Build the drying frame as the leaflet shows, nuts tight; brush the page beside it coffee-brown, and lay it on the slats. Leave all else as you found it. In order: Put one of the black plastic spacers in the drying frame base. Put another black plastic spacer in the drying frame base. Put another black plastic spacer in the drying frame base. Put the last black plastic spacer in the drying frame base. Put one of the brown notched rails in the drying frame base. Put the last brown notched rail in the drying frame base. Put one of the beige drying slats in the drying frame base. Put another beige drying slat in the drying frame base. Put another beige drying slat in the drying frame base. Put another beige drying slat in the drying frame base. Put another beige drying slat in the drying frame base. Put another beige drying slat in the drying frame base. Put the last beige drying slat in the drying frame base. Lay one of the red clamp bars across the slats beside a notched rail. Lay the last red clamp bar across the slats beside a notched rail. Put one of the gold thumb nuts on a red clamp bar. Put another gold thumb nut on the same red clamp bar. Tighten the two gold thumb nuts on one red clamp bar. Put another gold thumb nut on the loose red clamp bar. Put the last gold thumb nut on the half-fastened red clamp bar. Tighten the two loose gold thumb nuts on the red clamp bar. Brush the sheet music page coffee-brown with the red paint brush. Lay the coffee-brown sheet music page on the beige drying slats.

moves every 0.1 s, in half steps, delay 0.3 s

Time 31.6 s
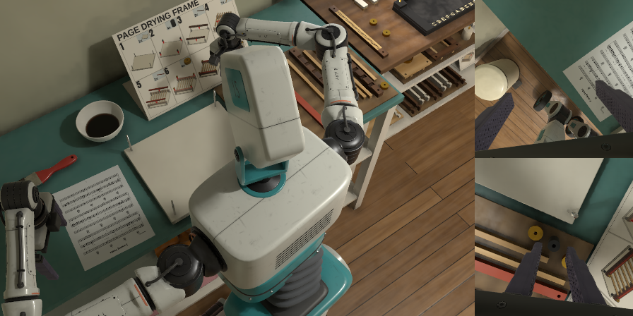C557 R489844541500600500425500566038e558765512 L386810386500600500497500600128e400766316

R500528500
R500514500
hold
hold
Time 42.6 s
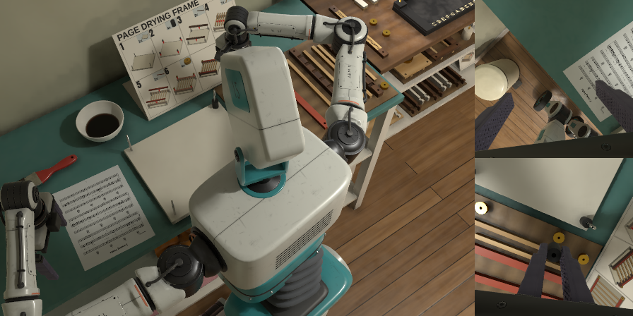C557 R494826526500600501425499566021e568758511 L386810386500600500497500600128e400766316

R449500402
R449500402
R452500402
R452500402e428486489
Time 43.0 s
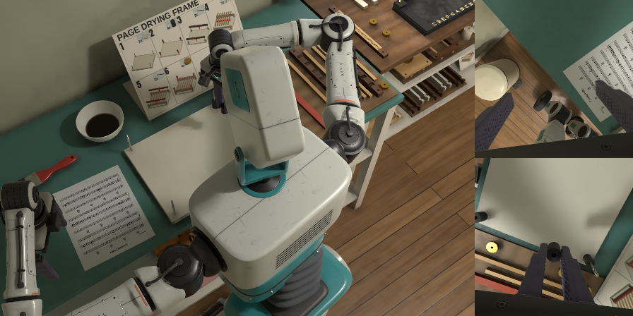C557 R483826504500600501425499566021e560756511 L386810386500600500497500600128e400766316

R452500402e424484484
R452500402e420486479
R452500402
R451500403
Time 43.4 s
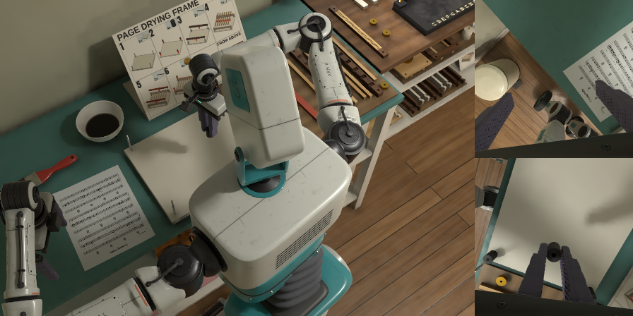C557 R473826483500600501425500566021e545753510 L386810386500600500497500600128e400766316

R451500403
R451500403
R452500402
R452504405
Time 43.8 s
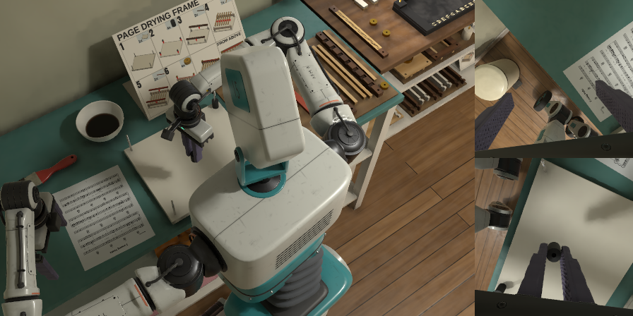C557 R463826461500600501425500566021e527751504 L386810386500600500497500600128e400766316

R457508412
R468512436
R481514464
R491510485
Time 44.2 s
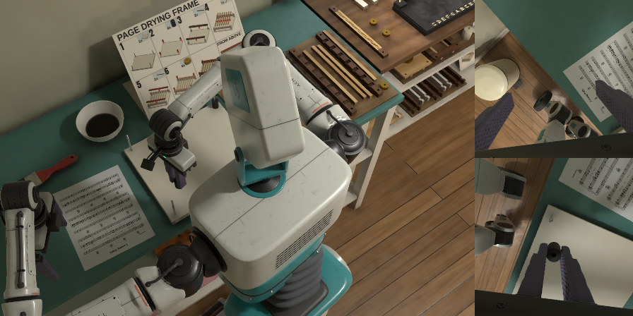C557 R453826440500600501425500566021e509751493 L386810386500600500497500600128e400766316

hold
hold
hold
R502508501
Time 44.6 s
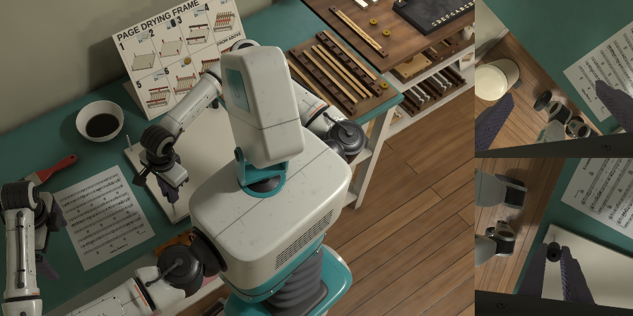C557 R449829433500600500425500566021e501752486 L386810386500600500497500600128e400766316

R502516501
R502524501
R500530500
R500548500
R500564500
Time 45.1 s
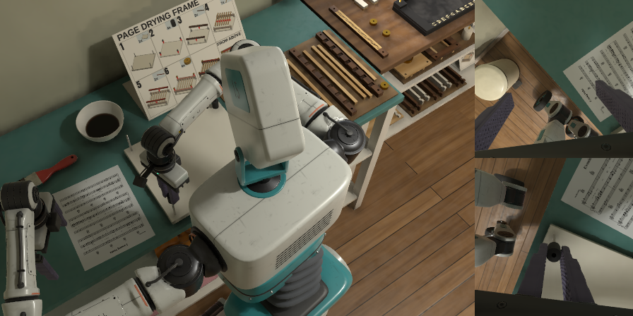C557 R449830433500600500425500566021e501753486 L386810386500600500497500600128e400766316

R500570500
R500566500e490526493
R500548500e495516497
R500528500e497512498
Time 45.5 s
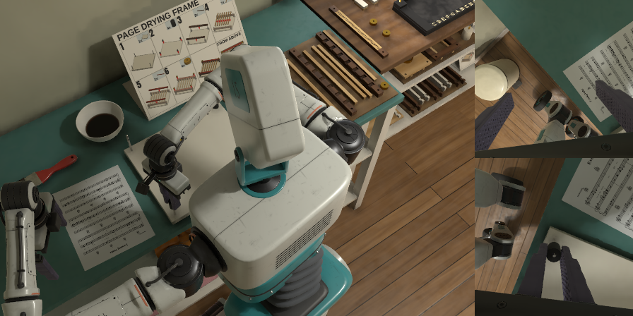C557 R449841433500600501425499566021e500758486 L386810386500600500497500600128e400766316

R500512500e498506499
Re498506499
hold
hold
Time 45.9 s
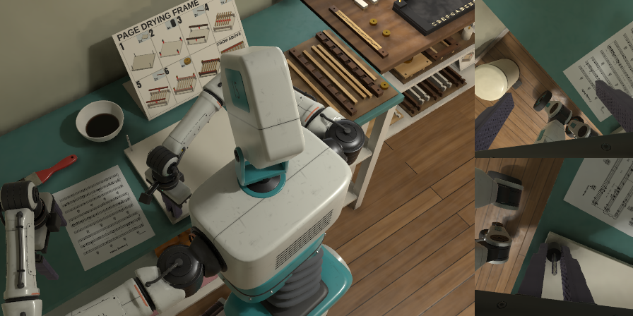C557 R449851433500600501425500566021e499763485 L386810386500600500497500600128e400766316

R500502500500500500515
hold
hold
hold
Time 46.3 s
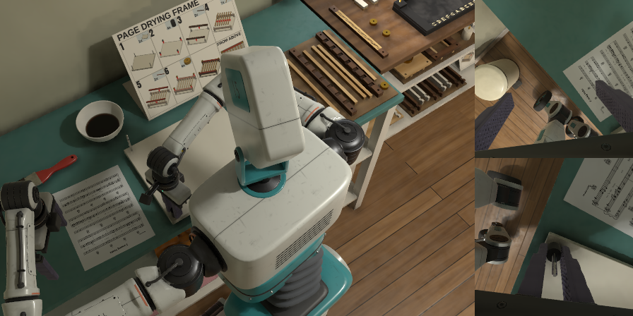C557 R449851433500600501425499566021e499763485 L386810386500600500497500600128e400766316

hold
hold
R500482500
R500460500
R501432503500504500500
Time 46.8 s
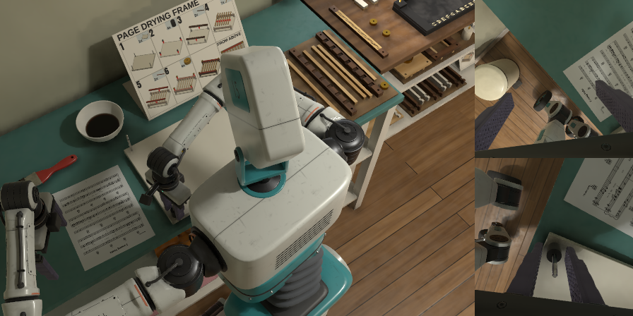C557 R449852433500600501425499566036e498763485 L386810386500600500497500600128e400766316

R505412508500510500506
R516418527497520501500
R528440552497528501500
R542468575497532501500
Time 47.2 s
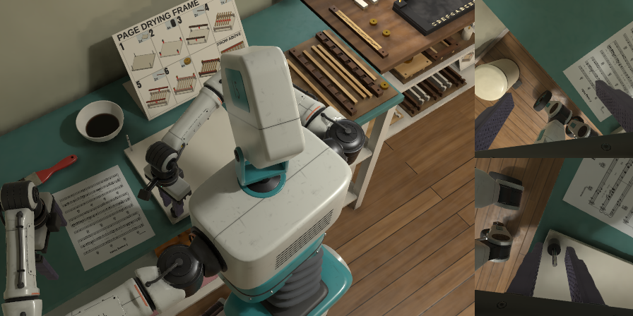C557 R449843433500600501426499567036e500759486 L386810386500600500497500600128e400766316

R549488589499532502500
R554498597499530502497
R555500598499530502500e597494549
R555500598499530502500
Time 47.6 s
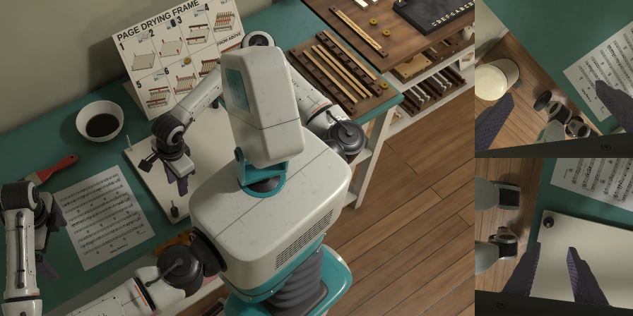C557 R455830443498600499440500580042e511752494 L386810386500600500497500600128e400766316

R555500598499530502500
R553500599499530502500
R553502599500530500500
R555502598502530501500
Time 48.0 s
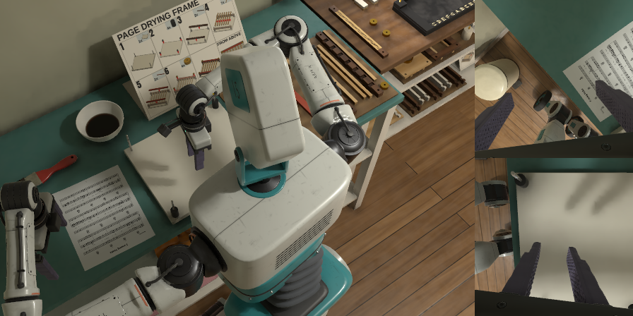C557 R466829465496600498460500592042e532751506 L386810386500600500497500600128e400766316

R555500598501530503500
R554498600501530503500e582504499
R554500600502530501500
R553500599502530501500
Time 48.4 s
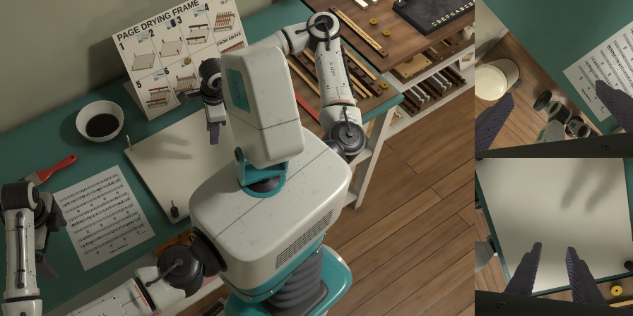C557 R478830487494600499482500598039e553754511 L386810386500600500497500600128e400766316

R553502599501530503500
R554500600501530503500
R554498600502530501500
R553498599502530501500
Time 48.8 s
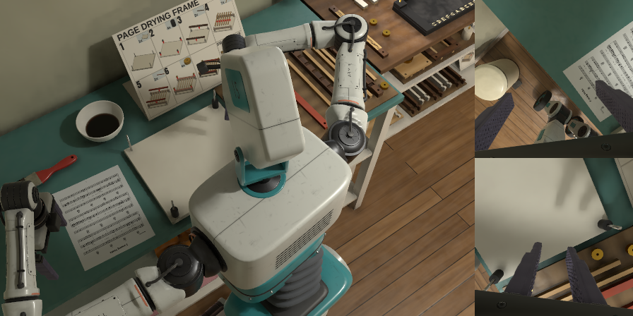C557 R489829508491600500504500600039e570756510 L386810386500600500497500600128e400766316

R554500597502530501500e530504491
R555500598503530502500e522500493
R554500600503530502500
R554500600503530502500
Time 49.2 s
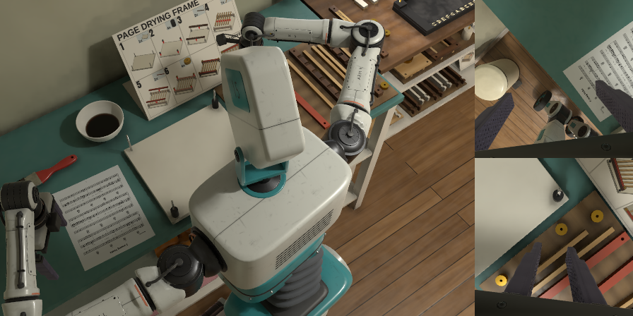C557 R501829530490599502527500596039e580759508 L386810386500600500497500600128e400766316

R554500600503532502500
R554500600503532502500
R554502600503530502500
R551506598503530502500
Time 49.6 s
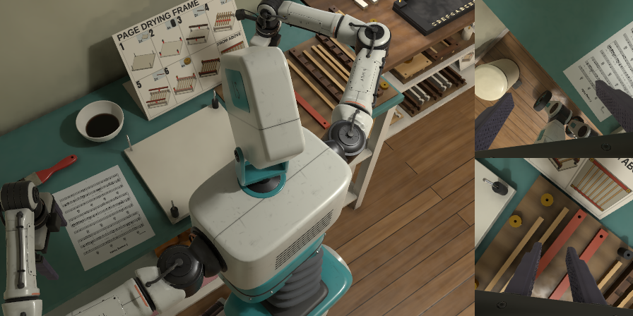C557 R512829552489599506548500588039e583760507 L386810386500600500497500600128e400766316

R547516593503532502500
R539538576504534501500
R529556557504532501500
R516554534504522501500
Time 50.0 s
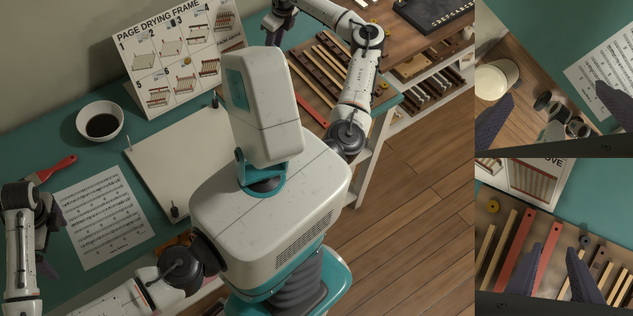C557 R524830574488599509567501574039e579762509 L386810386500600500497500600128e400766316

R505542515504512501500
R499522504
R500508500
hold
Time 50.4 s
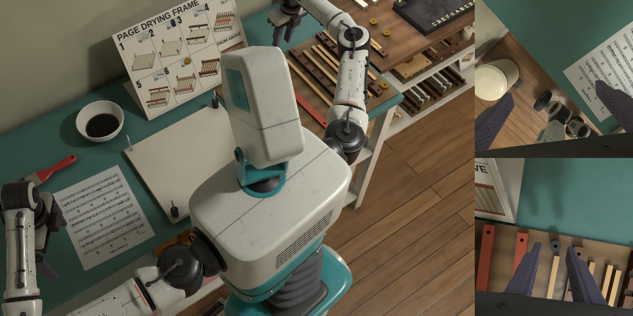C557 R531840586490599513582501558039e572766511 L386810386500600500497500600128e400766316

hold
hold
hold
R500510500
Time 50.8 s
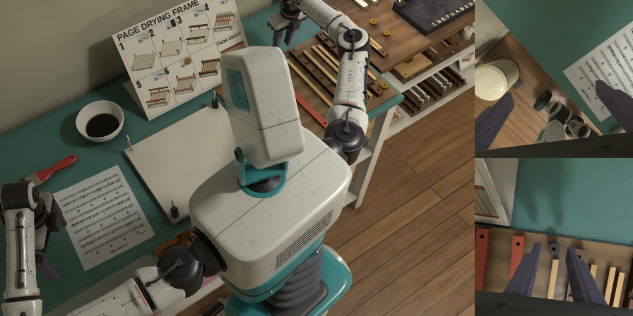C557 R531843587490598515583500556039e573767511 L386810386500600500497500600128e400766316

R502522501
R503538499
R501546498e493512503
R500540500
R499528502
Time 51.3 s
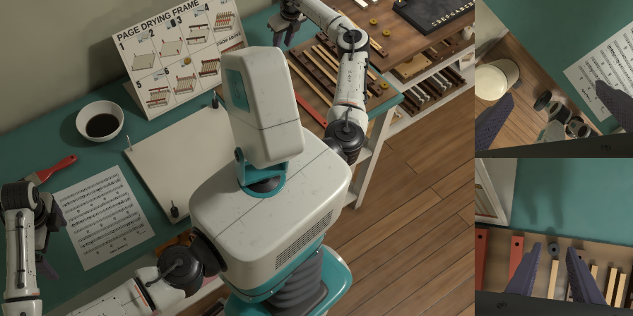C557 R531845587490598515583500556039e572768511 L386810386500600500497500600128e400766316

R500516500
R500504500
hold
hold
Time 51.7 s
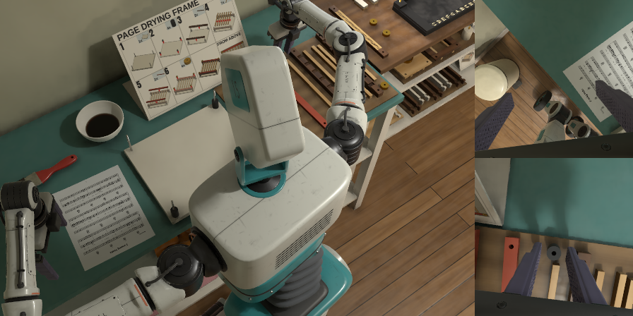C557 R531853587490598514583500556039e571771511 L386810386500600500497500600128e400766316

R500500500500502500475
hold
hold
hold
hold
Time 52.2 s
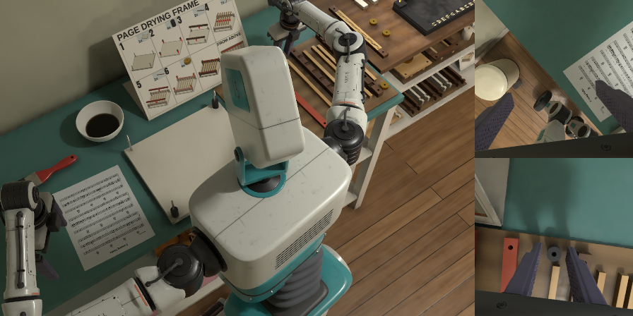C557 R531854587490598515583500556039e571771511 L386810386500600500497500600128e400766316

hold
hold
hold
R500482500500500500490
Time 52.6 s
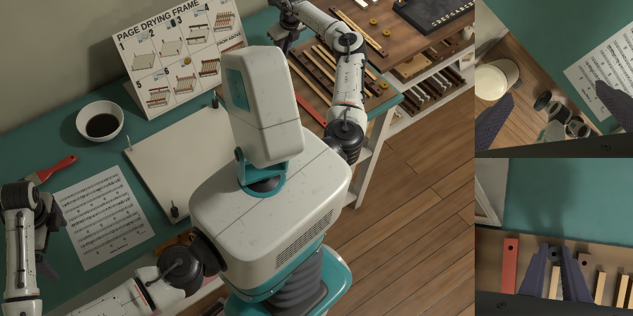C557 R531854587490598515583500555020e571771511 L386810386500600500497500600128e400766316

R500460500500498500500
R500430500
R498408496498496499500
R481400485498492499500
R464408472500488500500
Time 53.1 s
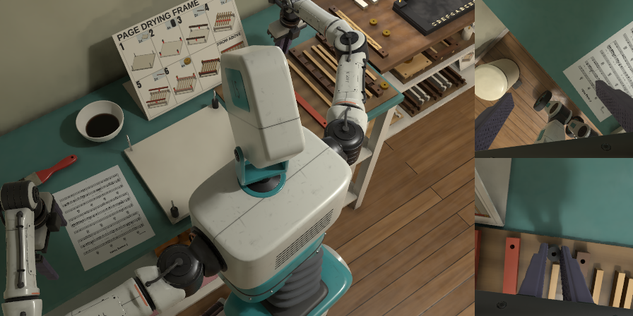C557 R531850587490598515583500556020e572769511 L386810386500600500497500600128e400766316

R442438453500488500500
R423468438498488499500
R412488433498490499500
R411496432499490502500e483488503
